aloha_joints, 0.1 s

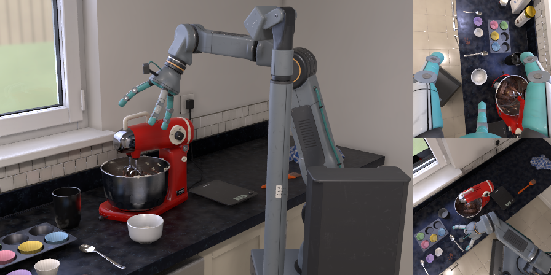R joints -61 11 74 -1 88 19, 219 494 409, -19 49 -85, 97 25 -7, 142, tips 0 -82 147, 71 41 147, -71 41 147. Torso joints 532. Camera -1340 380 773, 96 -3 -26, -3 -100 1
[-1.057, 0.200, 1.299, -0.011, 1.539, 0.327, 1.00, 0.000, -0.082, 0.147, 0.071, 0.041, 0.147, -0.071, 0.041, 0.147, 0.532]

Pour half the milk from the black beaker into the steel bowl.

[-1.127, 0.348, 1.070, -0.249, 1.679, 0.545, 1.00, 0.000, -0.082, 0.147, 0.071, 0.041, 0.147, -0.071, 0.041, 0.147, 0.532]
